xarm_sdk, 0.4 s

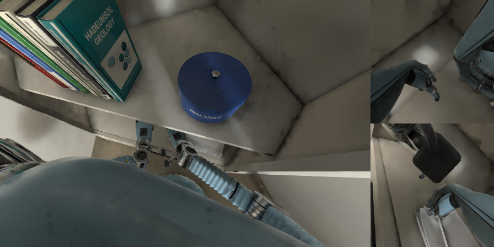R 420 158 260, -1 0 -100, 71 70 0, 0, tips 17 84 124, 25 99 126, 6 100 127, -11 96 123, -27 99 106. L 435 291 302, 29 16 -94, -84 -42 -33, 41, tips 16 -61 127, 25 -118 127, 7 -118 127, -11 -119 122, -28 -121 106. Camera 266 21 954, 34 13 -93, 37 -93 0
right.set_servo_cartesian([419.8, 157.6, 259.7, -179.8, -0.2, 134.8])
right.set_gripper_position(0)
right.move_thumb(16.7, 84.2, 123.6)
right.move_index(25.3, 98.8, 126.4)
right.move_middle(6.0, 100.4, 126.6)
right.move_ring(-11.1, 96.2, 122.7)
right.move_little(-27.4, 98.9, 105.8)
left.set_servo_cartesian([435.4, 291.2, 302.4, -160.8, 0.5, -63.1])
left.set_gripper_position(321)
left.move_thumb(16.4, -61.0, 127.2)
left.move_index(24.7, -118.2, 127.3)
left.move_middle(6.7, -118.3, 127.2)
left.move_ring(-11.3, -118.5, 122.4)
left.move_little(-27.8, -121.4, 105.9)

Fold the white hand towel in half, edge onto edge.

right.set_servo_cartesian([429.5, 139.5, 288.3, -182.0, -0.7, 133.3])
right.move_thumb(18.0, 98.0, 116.8)
right.move_index(22.9, 86.0, 122.4)
right.move_middle(5.8, 93.5, 124.4)
right.move_ring(-11.1, 96.6, 122.8)
right.move_little(-27.3, 98.8, 105.7)
left.set_servo_cartesian([435.4, 291.2, 302.5, -160.7, 0.5, -63.1])
left.set_gripper_position(320)
left.move_thumb(16.4, -59.7, 127.0)
left.move_index(24.7, -118.4, 127.4)
left.move_middle(6.7, -118.6, 127.2)
left.move_ring(-11.2, -118.7, 122.4)
left.move_little(-27.8, -121.6, 105.9)
